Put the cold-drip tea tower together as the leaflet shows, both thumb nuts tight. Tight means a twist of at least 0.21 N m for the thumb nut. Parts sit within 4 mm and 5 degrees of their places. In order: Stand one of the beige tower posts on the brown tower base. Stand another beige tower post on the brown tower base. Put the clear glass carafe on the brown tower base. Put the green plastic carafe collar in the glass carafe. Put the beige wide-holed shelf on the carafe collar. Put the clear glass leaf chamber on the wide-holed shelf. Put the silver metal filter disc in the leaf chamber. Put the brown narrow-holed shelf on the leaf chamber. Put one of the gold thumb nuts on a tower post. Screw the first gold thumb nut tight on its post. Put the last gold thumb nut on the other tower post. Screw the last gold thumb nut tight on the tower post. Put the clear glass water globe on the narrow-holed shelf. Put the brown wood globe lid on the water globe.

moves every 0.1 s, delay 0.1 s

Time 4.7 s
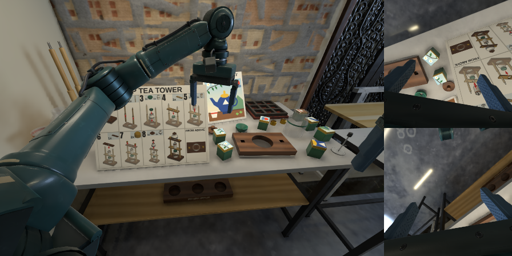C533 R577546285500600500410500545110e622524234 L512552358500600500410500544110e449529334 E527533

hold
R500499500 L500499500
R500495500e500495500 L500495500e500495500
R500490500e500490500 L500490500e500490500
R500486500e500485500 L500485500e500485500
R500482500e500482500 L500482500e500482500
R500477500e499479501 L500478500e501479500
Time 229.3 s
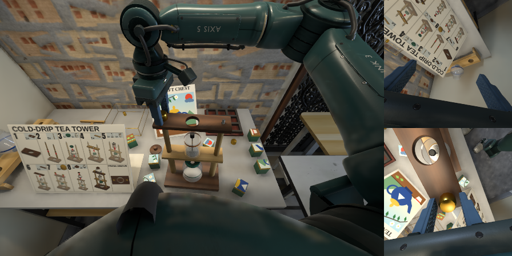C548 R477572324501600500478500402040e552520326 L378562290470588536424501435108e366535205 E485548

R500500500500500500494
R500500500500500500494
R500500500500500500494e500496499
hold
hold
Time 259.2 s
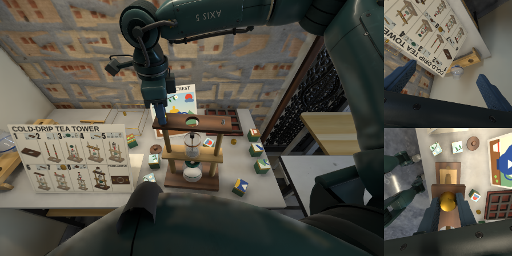C548 R477573324500600500486500599029e551507322 L378562290470588536424501435108e366535205 E485548

R500500500500508500500
R500500500500508500500
R500500500500507500500
R500500500499505500500
hold
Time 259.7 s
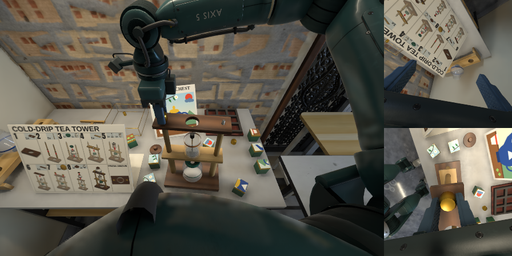C548 R477573324500600500499500600028e551506322 L378562290470588536424501435108e366535205 E485548

hold
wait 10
R500500500500503500500
R500500500500504500500
R500500500500504500500
R500500500500505500500
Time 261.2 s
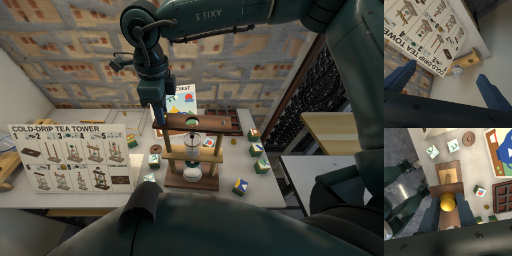C548 R477573324500600500502500600028e551506322 L378562290470588536424501435108e366535205 E485548

hold
hold
hold
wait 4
R500500500500501500515
hold
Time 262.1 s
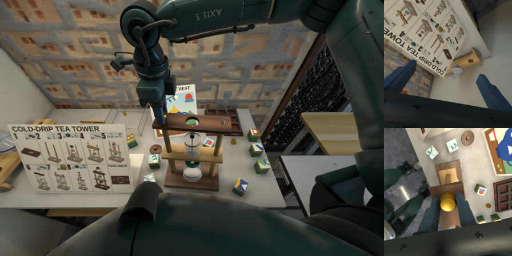C548 R477573324500600500506500600028e551506321 L378562290470588536424501435108e366535205 E485548

hold
hold
hold
hold
R501497500
R501493500
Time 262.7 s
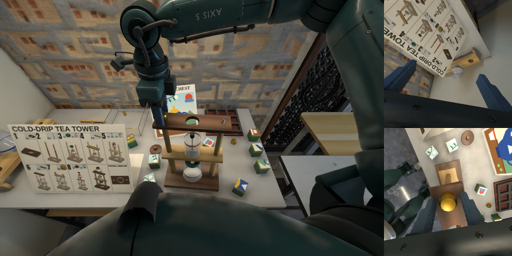C548 R477573324500600500507500600043e551506321 L378562290470588536424501435108e366535205 E485548

R500488500
R500483500
R503477501500499499500
R507475504499498499500
R517482512500493500500e517494496
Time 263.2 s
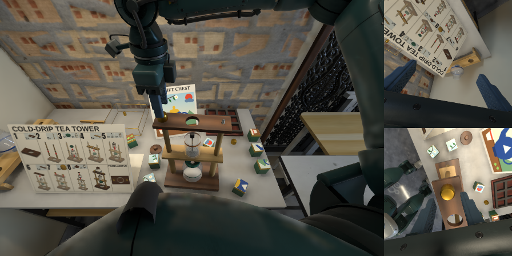C548 R478563325501600499505501600043e552503320 L378562290470588536424501435108e366535205 E485548

R528491519500489500500
R535496523500488500500
R537499524500488500500
R536500523500488500500
R536500523500488500500
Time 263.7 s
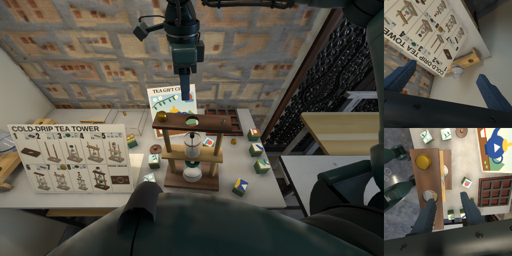C548 R495559336500600500485501599043e566504319 L378562290470588536424501435108e366535205 E485548

R536500523500488500500
R536502522500488500500e525507494
R536506521500488499500
R536509520500487499500
R535514519500487500500
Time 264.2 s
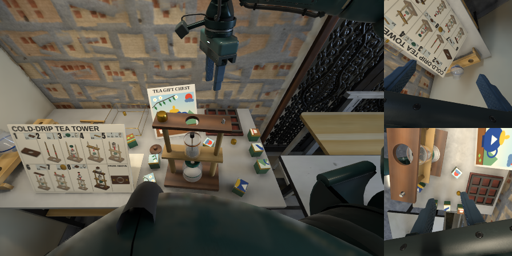C548 R515561348501600499462501593043e581509317 L378562290470588536424501435108e366535205 E485548

R533519519500488500500
R531524518500489500500
R529528515500489500500
R527530513500489500500
R526530513501489500500e513513495
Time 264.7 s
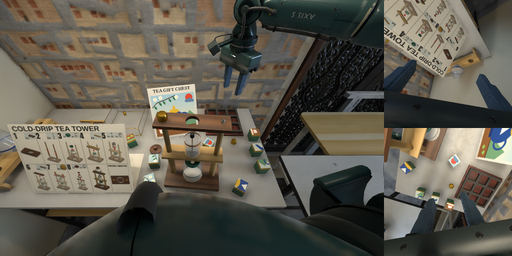C548 R532573358500600499442501582043e592518314 L378562290470588536424501435108e366535205 E485548

R525531513501489500500e510511496
R525533513500489500500
R524533512500489500500
R522534511500489500500
R519535509500490500500
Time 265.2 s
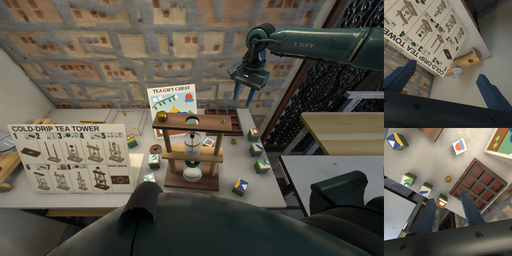C548 R546591365500600499426501567043e598526312 L378562290470588536424501435108e366535205 E485548

R516537508501492500500
R512539506
R509541505500499499500
R505542504e493514506
R502541503e492512506
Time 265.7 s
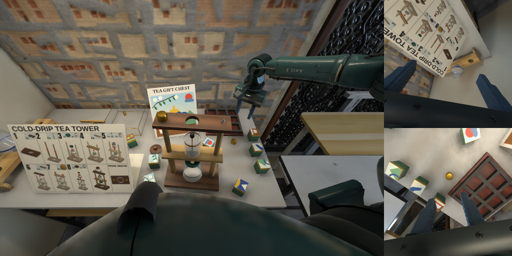C548 R553613369501600499420501560043e598535313 L378562290470588536424501435108e366535205 E485548

R501542501
R500543501
R500543501
R500542501
R500537501
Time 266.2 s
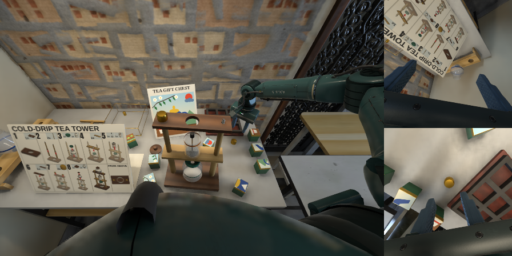C548 R553634369501600499420501560043e592544316 L378562290470588536424501435108e366535205 E485548

R500531500
R500525500
R500520500
R500513500
R500508500
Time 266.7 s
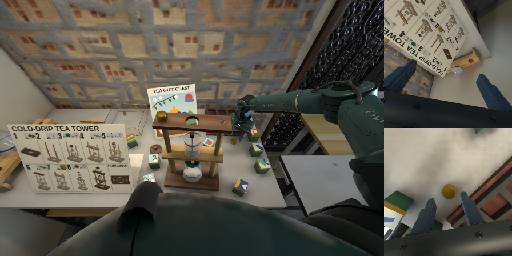C548 R553652370501600499420501560043e587553318 L378562290470588536424501435108e366535205 E485548

hold
hold
hold
R500505501
R499510502501500501500
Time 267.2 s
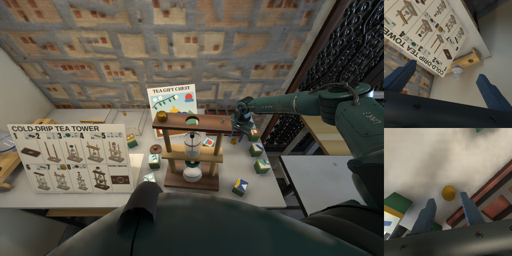C548 R553653370501600499420501560043e586555318 L378562290470588536424501435108e366535205 E485548

R499512501
R499511500
R499508500
R499507500
R500506500
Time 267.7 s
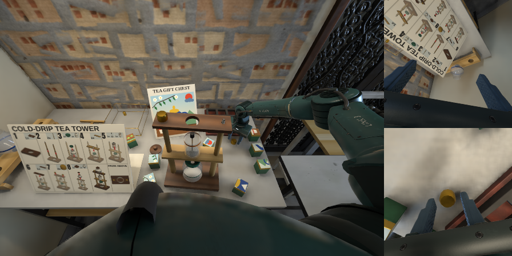C548 R553659370500600500420500560043e584558318 L378562290470588536424501435108e366535205 E485548

R500505500
R500505500
R500506500
hold
hold
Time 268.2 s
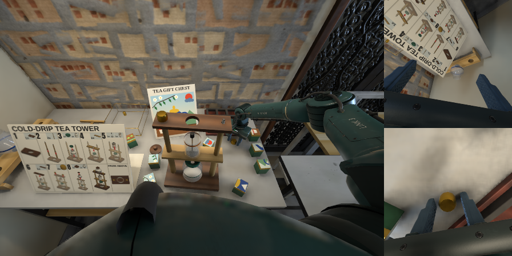C548 R553662370500600500420500560043e582561318 L378562290470588536424501435108e366535205 E485548

hold
R500500500500500500474
hold
R500500500
hold
hold
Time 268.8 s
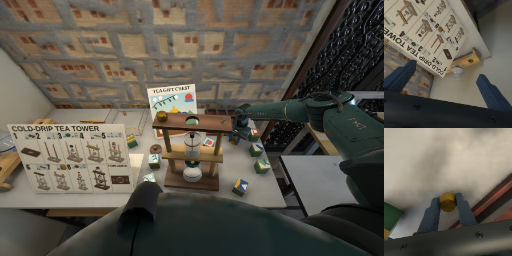C548 R553662370500600500420500560029e582561318 L378562290470588536424501435108e366535205 E485548

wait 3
R500497500
R500493500
R500487500
R500482500
R500475500e509481501
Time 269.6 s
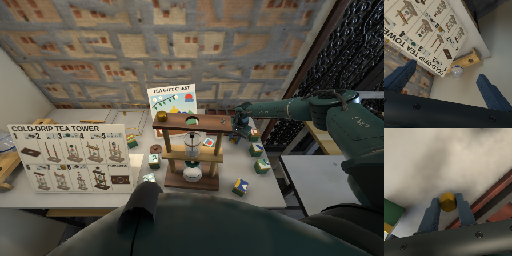C548 R553659370500600500420500560028e584559318 L378562290470588536424501435108e366535205 E485548

R500469499500499500500
R499464498500496500500
R499460497500492500500
R499458497499489500500
R498459496499488500500
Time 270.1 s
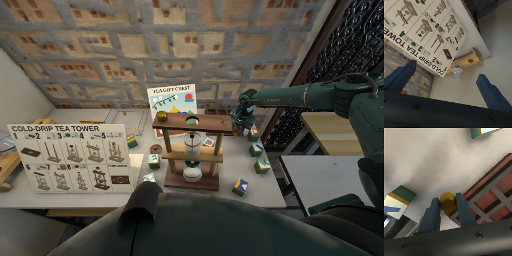C548 R553641369500600501416499555028e591547317 L378562290470588536424501435108e366535205 E485548

R498458496500488500500
R498457496500487500500
R498457496499487500500
R498457497499487500500
R497457496500488500500e507482494
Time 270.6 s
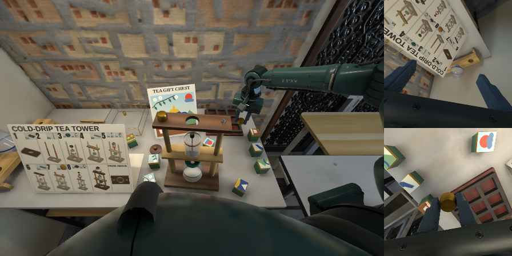C548 R552618367500600500406500533028e598537313 L378562290470588536424501435108e366535205 E485548

R496457493500488500500e506481494
R494458491500487500500
R492460490499486500500
R491466491499485499500
R492474491500484499500
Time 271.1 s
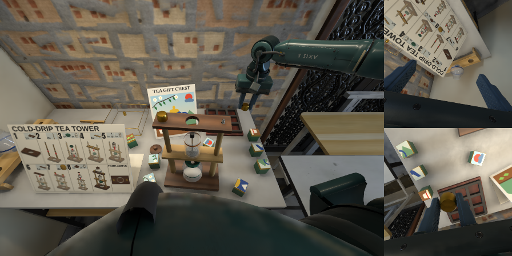C548 R549594363499600500400499508028e601529310 L378562290470588536424501435108e366535205 E485548

R493478491500484500500
R494478490500484500500
R492478489500484500500
R491479488500484500500
R490479487499484500500
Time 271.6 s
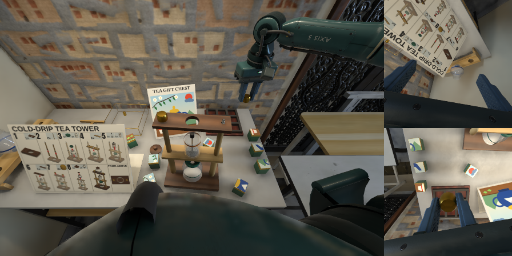C548 R545581358500600501403500478028e602525309 L378562290470588536424501435108e366535205 E485548

R490478488500484500500
R490478487500484500500e498489499
R490478486500484500500
R489480485500483500500
R489483484500483500500
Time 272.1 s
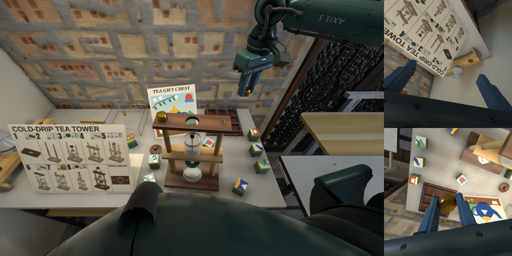C548 R540569350500600501414500449028e602520308 L378562290470588536424501435108e366535205 E485548

R489485483499484500500
R488487481499484500500
R484489479500484500500
R481491476500484500500
R480495474500484500500
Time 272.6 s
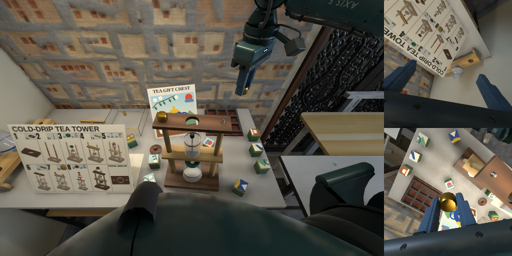C548 R533561340500600501435500424028e600517308 L378562290470588536424501435108e366535205 E485548

R480498473500484500500e492492503
R482499475500486500500
R485500478499488500500
R488501482499490500500
R490501486500493500500
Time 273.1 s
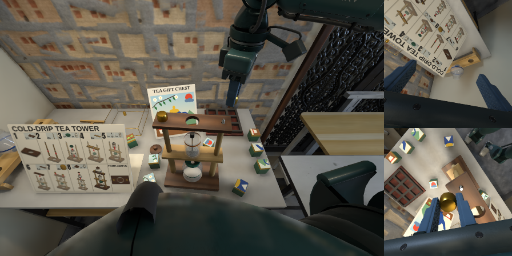C548 R523559326500600501458501409028e596514310 L378562290470588536424501435108e366535205 E485548

R493500490500495500500
R496500494
R499500498500499501500
hold
hold
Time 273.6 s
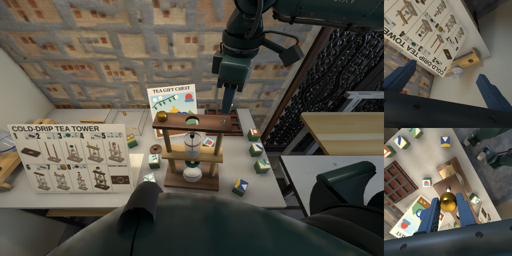C548 R519560321500600501466500406028e594513311 L378562290470588536424501435108e366535205 E485548

hold
R499504500
R499508500500500499500
R499509499
R499508499
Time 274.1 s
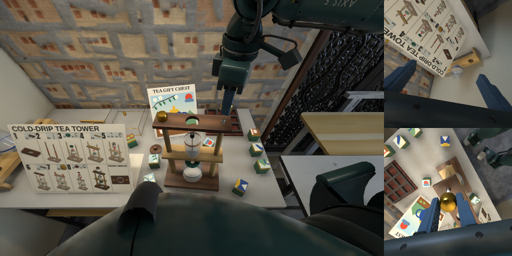C548 R519562321500600501466501406028e593514312 L378562290470588536424501435108e366535205 E485548

R500507499
R501507500
R500506501
R500505500
R500505500
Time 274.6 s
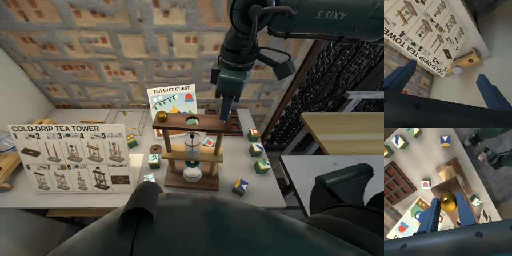C548 R519566321500600501466501406028e593516313 L378562290470588536424501435108e366535205 E485548

R500505500
hold
hold
hold
R501502500
R501504500
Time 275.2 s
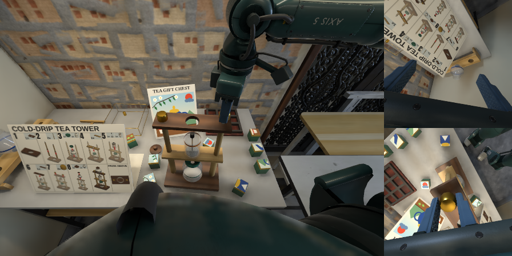C548 R519568321500600501466501406028e594517313 L378562290470588536424501435108e366535205 E485548

R501503500e500498499
R500502500
R500502499
R500502500
R500502500
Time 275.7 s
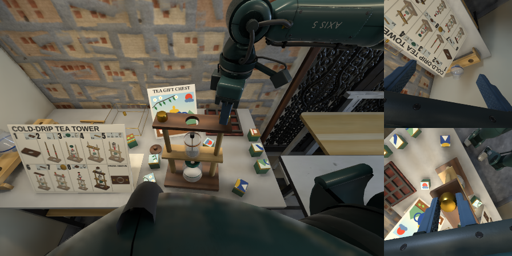C548 R520570321500600501466501406028e594517313 L378562290470588536424501435108e366535205 E485548

R500503500
R500503500
hold
R500501500
hold
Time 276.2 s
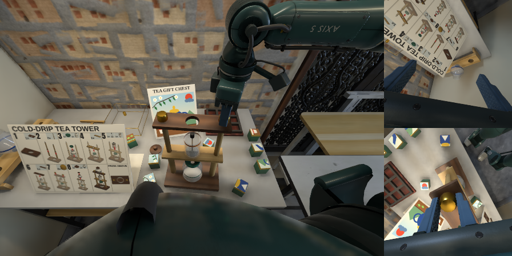C548 R520571321500600501466501406028e594517313 L378562290470588536424501435108e366535205 E485548

hold
hold
R500500500500506500500
R500501500500512500500
R500501500500519500500
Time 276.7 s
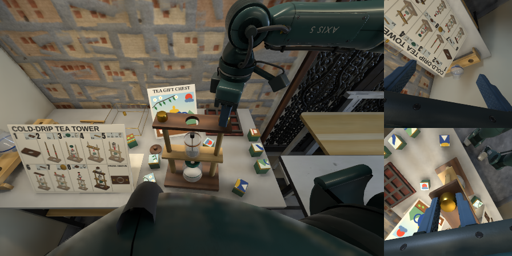C548 R519571321500600500463500407028e594517313 L378562290470588536424501435108e366535205 E485548

R501501500500526500500
R500500500500535500500e499493498
R500500500500544500500
R500500500500550500500
R500500500500552500500e499493498
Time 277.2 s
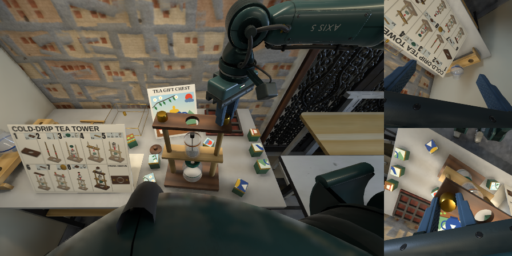C548 R519571321500600500424500435028e594515312 L378562290470588536424501435108e366535205 E485548

R500500500500553500500
R500500500500554500500
R501500500500554500500e500493497
R501500500500554500500
R500500500500553499500
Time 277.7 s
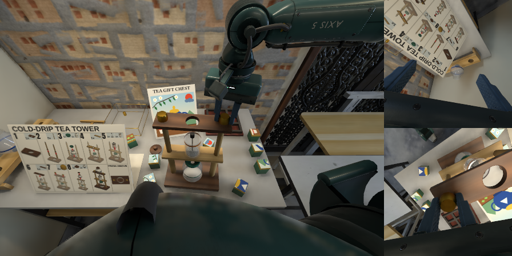C548 R519571321500600500408500539028e594512311 L378562290470588536424501435108e366535205 E485548

R500500500500553499500e498491498
R501500500500554500500
R501500500500554500500
R501500500500553499500e498491497
R501500500500554499500
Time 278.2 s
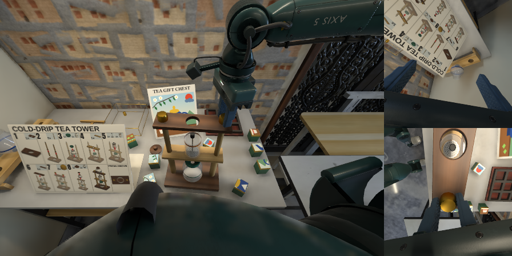C548 R519572321500600500486500599028e593509310 L378562290470588536424501435108e366535205 E485548

R501500499500554500500
R501500500500554500500e498490496
R501500500500554499500
R501500500500554499500
R501500500500553500500e497490495
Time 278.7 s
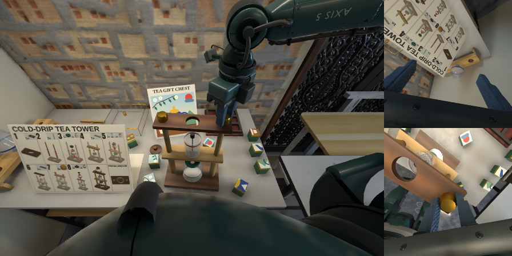C548 R519572321500600500577500564028e592503308 L378562290470588536424501435108e366535205 E485548

R501500500501553500500
R500500499501553499500
R500500500500554499500e495487495
R501500500500554500500e498495498
R501500500500553499500
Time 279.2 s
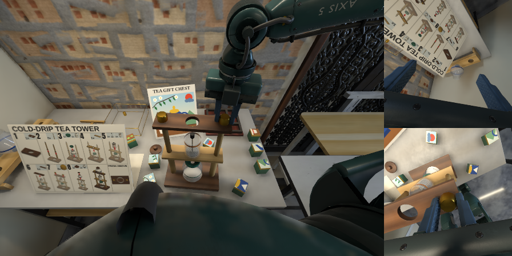C548 R519572321500600500594500467028e590498305 L378562290470588536424501435108e366535205 E485548

R501500500500551499500
R500500500500548500500
R500500500500539500500
R500500500500529500500
R500500500500516500500
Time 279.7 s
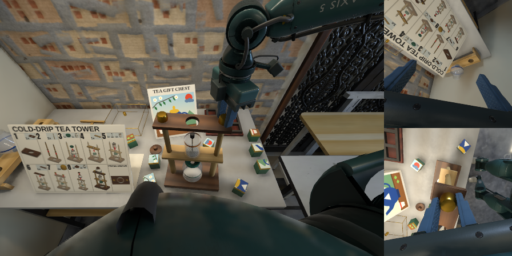C548 R520572321500600500532500405028e589495304 L378562290470588536424501435108e366535205 E485548

R500500500500505500500
R500500500500501500500
hold
R500500500500500500515
R500500500500500500511
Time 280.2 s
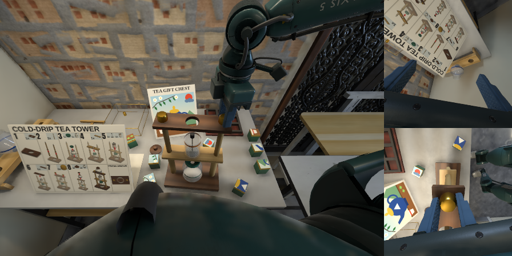C548 R520572321500600500518500402028e589494303 L378562290470588536424501435108e366535204 E485548

hold
hold
R500500500500498500500
R500500500500488500500
R500500500500476500500
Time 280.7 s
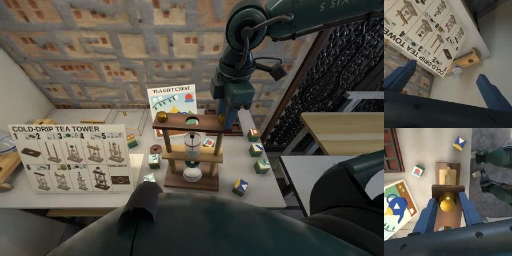C548 R520572321500600500519500402039e589494303 L378562290470588536424501435108e366535205 E485548

R500500500500464500500
R500500500500455500500
R500500500500450500500e503509504
R500500500500447500500
R499500500500446500500
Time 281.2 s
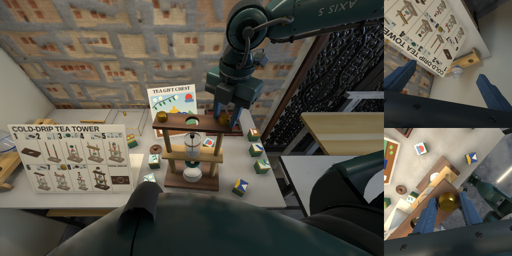C548 R520572321500600500585500447039e591499306 L378562290470588536424501435108e366535204 E485548

R500500500500446500500e502509504
R500500500500446500500
R500500500500445500500
R500500500500445500500
R500500500500446500500e501507503
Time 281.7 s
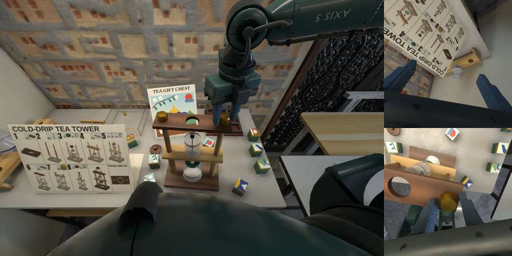C548 R519572321500600500589500546039e592505308 L378562290470588536424501435108e366535205 E485548

R500500500500446500500
R500500500500445500500
R500500500499445500500e501507502
R500501500500445500500
R500500500500445500500
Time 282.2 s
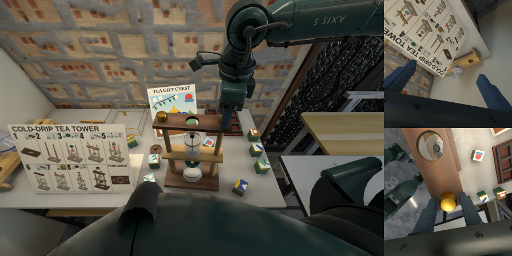C548 R519571321500600500505500600039e593509310 L378562290470588536424501435108e366535205 E485548

R500500500500446500500e500506503
R500500500500446500500
R500500500500445500500
R500500500500445500500e500506502
R500500500500446500500
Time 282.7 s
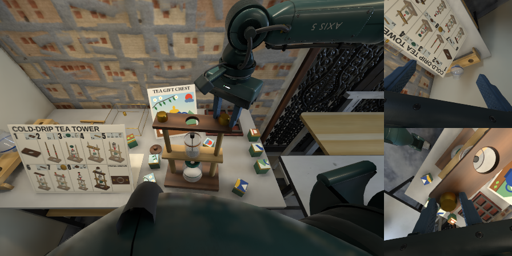C548 R519572321500600500416500554039e594514312 L378562290470588536424501435108e366535205 E485548

R500500500499446500500
R500500500499446499500e500505502
R500500500500445500500
R500500500500446500500
R500501500500448500500e500505502
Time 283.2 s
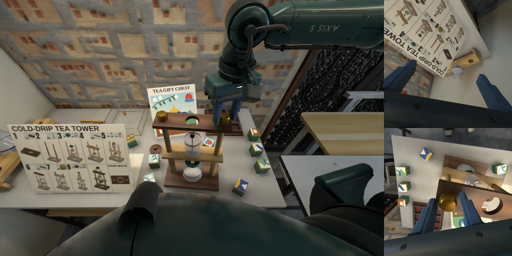C548 R519571321500600500411500455039e594516313 L378562290470588536424501435108e366535205 E485548

R500501500500451500500
R500500500500460500500
R500500500500471500500
R500500500500484500500
hold
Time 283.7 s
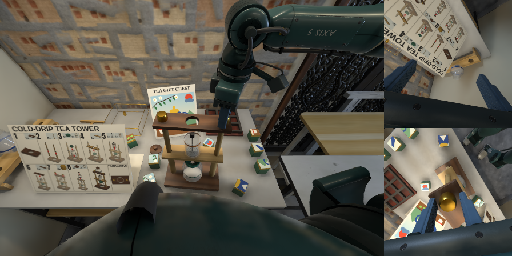C548 R519572321500600500465500406039e594520313 L378562290470588536424501435108e366535205 E485548

hold
R500500500500500500478
hold
hold
hold
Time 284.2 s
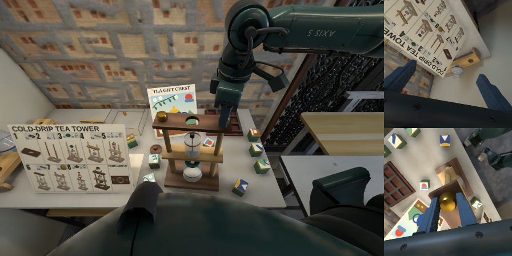C548 R519572321500600500467500406029e594520314 L378562290470588536424501435108e366535205 E485548

R500500500500501500500
R500501500500506500500e500496499
R500501500500512500500
R500501500500519500500
R500501500500526500500
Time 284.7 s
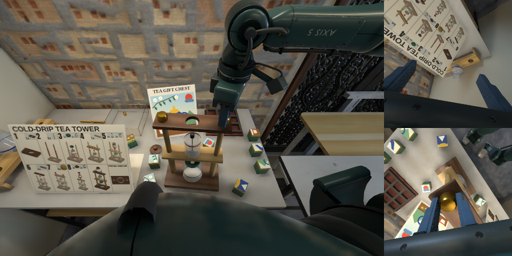C548 R519572321500600500455500411028e594519313 L378562290470588536424501435108e366535205 E485548

R500501500500536500500
R500501500500544500500e500494498
R500501500500550500500
R501501500500553500500
R501501500500554500500e501493497
